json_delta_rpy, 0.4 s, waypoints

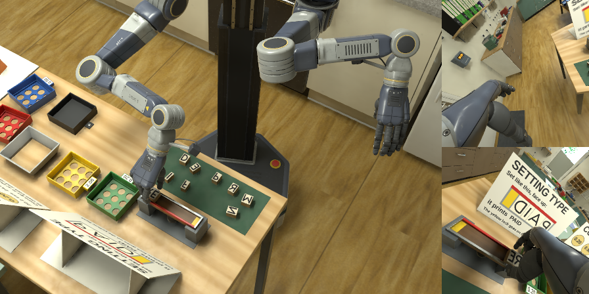R 560 -176 98, 0 0 -100, 91 -42 0, 24, tips 15 21 124, 15 75 125, 7 45 68, -10 41 60, -22 41 54. L 423 398 300, 0 0 -100, -100 0 0, 96, tips 15 12 123, 21 -106 124, 4 -106 125, -13 -107 122, -28 -104 102. Base. Camera 1327 100 1408, -59 -7 -81, -13 99 1

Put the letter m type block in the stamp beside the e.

{"right": {"position": {"x": -5.8, "y": 22.6, "z": 17.1}, "rotation": {"roll": -0.3, "pitch": -0.1, "yaw": 0.8}, "thumb": {"thumb_x": 0.0, "thumb_y": -1.0, "thumb_z": 0.0}, "index": {"index_x": 0.0, "index_y": -0.6, "index_z": 0.0}, "middle": {"middle_x": 0.0, "middle_y": -0.8, "middle_z": 6.5}, "ring": {"ring_x": 0.0, "ring_y": -0.4, "ring_z": 5.7}, "little": {"little_x": 0.4, "little_y": -0.8, "little_z": 4.2}}, "left": {"position": {"x": -0.2, "y": -0.1, "z": 0.1}, "rotation": {"roll": 0.0, "pitch": -0.1, "yaw": 0.0}, "thumb": {"thumb_x": -0.1, "thumb_y": 0.0, "thumb_z": 0.0}}, "base": {"forward": 0.0, "left": 0.2, "turn_left": 0.0}}
